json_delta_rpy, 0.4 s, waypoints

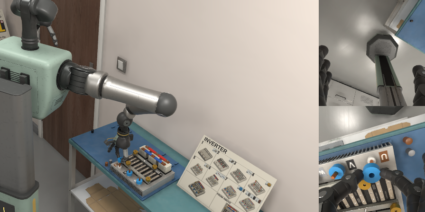R 246 -368 111, -1 0 -100, 60 80 -1, 23, tips 0 -22 144, 23 82 144, 0 19 146, -23 77 145. L 437 209 547, 0 0 -100, 0 -100 0, 126, tips 0 76 145, 23 -74 147, 0 -74 147, -23 -74 147. Base. Camera -1084 -878 1239, 84 22 -49, 33 -93 14

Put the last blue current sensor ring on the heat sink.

{"right": {"position": {"x": -1.3, "y": 0.0, "z": -3.3}, "rotation": {"roll": -0.1, "pitch": 0.0, "yaw": 0.0}, "grip": 0.06, "thumb": {"thumb_x": 0.0, "thumb_y": 20.0, "thumb_z": -8.0}, "index": {"index_x": 0.0, "index_y": -0.2, "index_z": 0.1}, "middle": {"middle_x": 0.0, "middle_y": -30.5, "middle_z": -14.5}, "ring": {"ring_x": 0.0, "ring_y": 0.1, "ring_z": -0.1}}, "left": {"position": {"x": 0.1, "y": 0.1, "z": 0.0}, "rotation": {"roll": -0.1, "pitch": 0.0, "yaw": 0.0}}, "base": {"forward": -0.2, "left": 0.2, "turn_left": 0.0}}
